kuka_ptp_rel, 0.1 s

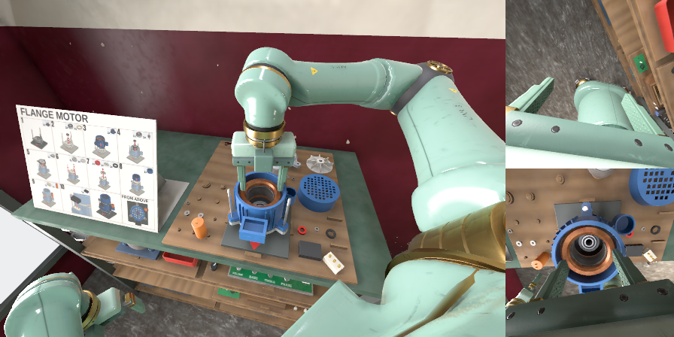R joints 111 56 -88 130 -116 117 -109, 375 -216 1024, -1 0 -100, -57 -82 0, 70. L joints 14 -7 -4 112 63 -159 72, 402 191 749, 0 0 -100, 0 -100 0, 110. Torso joints 282. Base. Head -34 43. Camera 158 -47 1323, 61 -41 -68, -56 -83 0

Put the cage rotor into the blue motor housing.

R: PTP_REL {A1 1.67, A2 0.74, A3 -0.14, A4 -1.43, A5 0.46, A6 1.47, A7 -2.78}
